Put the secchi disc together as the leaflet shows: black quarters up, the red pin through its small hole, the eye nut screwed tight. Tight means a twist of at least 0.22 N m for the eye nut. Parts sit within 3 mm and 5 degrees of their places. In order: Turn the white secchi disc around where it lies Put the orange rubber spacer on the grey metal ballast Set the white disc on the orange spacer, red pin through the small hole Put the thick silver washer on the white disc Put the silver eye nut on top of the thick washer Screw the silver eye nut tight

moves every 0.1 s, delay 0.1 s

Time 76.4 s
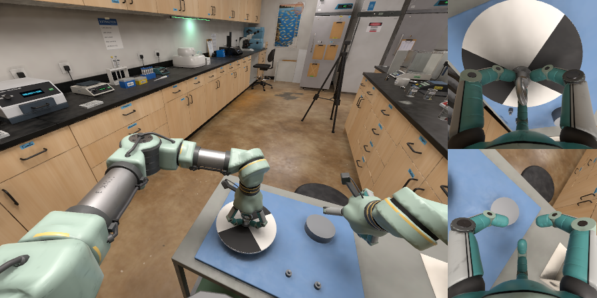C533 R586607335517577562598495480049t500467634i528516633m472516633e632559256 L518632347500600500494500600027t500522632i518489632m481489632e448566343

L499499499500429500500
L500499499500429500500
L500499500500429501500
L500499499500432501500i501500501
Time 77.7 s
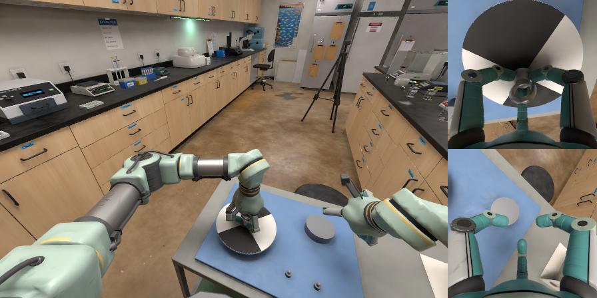C533 R586607335517577562598495480049t500467634i528516633m472516633e632559256 L518633347500600500401500515022t500519633i517490633m483490633e448576341

Lt500500499i499501499m501501499
Lt500495496i492505494m508505494
Lt500489492i485509488m515509488
Lt500485490i480512484m520511484
Li481511485
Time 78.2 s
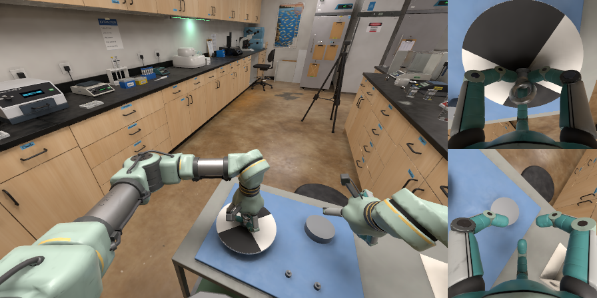C533 R586607335517577562598495480049t500467634i528516633m472516633e632559256 L518633346500600500401500515019t500518632i515491632m485492632e448576341

L500497499500511500500
L500497499500532500500
L500497500500551500500t500488492i484510487m517509487
L500497500501562500500t500491494i487508491m514507491
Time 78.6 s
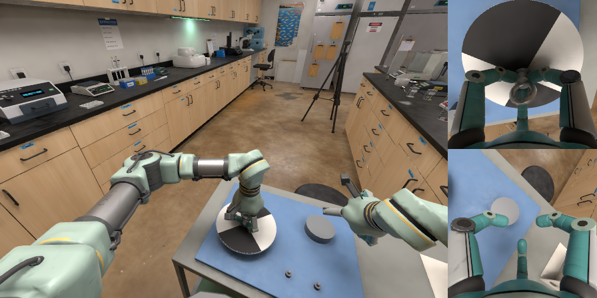C533 R586607335517577562598495480049t500467634i528516633m472516633e632559256 L518633346500600500409500542019t500518632i515491632m485492632e448574342

L500497500501566500500
L500497500500567499500t500490494i486509490m514508490
L500497500500567500500t500488492i484510488m516509488
L500497500500567500500t500487491i483511486m518509486
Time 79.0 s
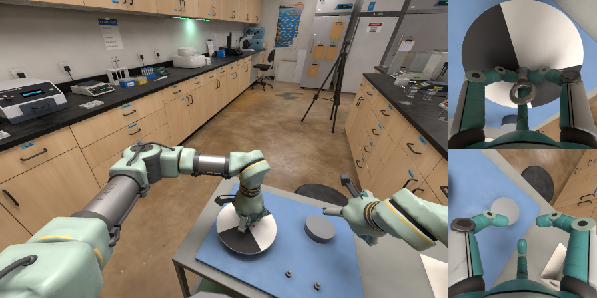C533 R586607335517577562598495480049t500467634i528516633m472516633e632559256 L518633347500600500455500589019t500518632i515491632m485492632e448567343

L500497499500567500500t500486491i482511485m519510485
L500497499500567499500
L500497499500567499500
L500497499500567499500
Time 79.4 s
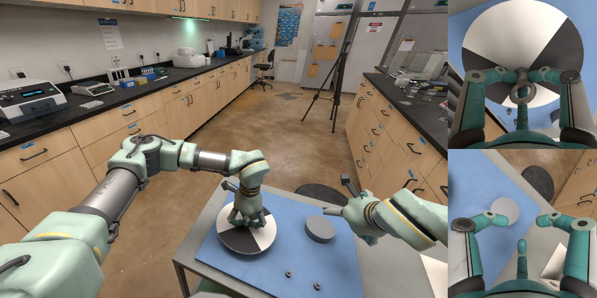C533 R586607335517577562598495480049t500467634i528516633m472516633e632559256 L518633346500600500531500595019t500517632i515491632m485492632e449562344

L500497499500567500500
L500497499500567500500
L500497499500567500500
L500497499500567500500
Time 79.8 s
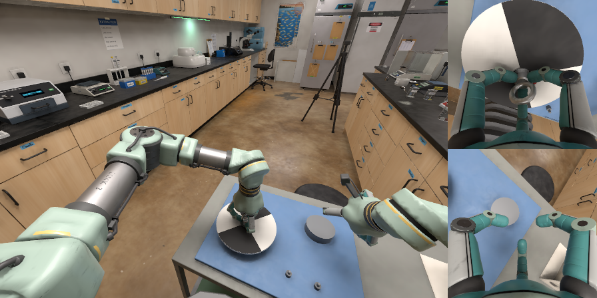C533 R586607335517577562598495480049t500467634i528516633m472516633e632559256 L518633347500600500593500538019t500517632i515491632m485492632e450556344

L500497499500567500500
L500497499500567500500
L500497499500567500500
L500497499500567500500
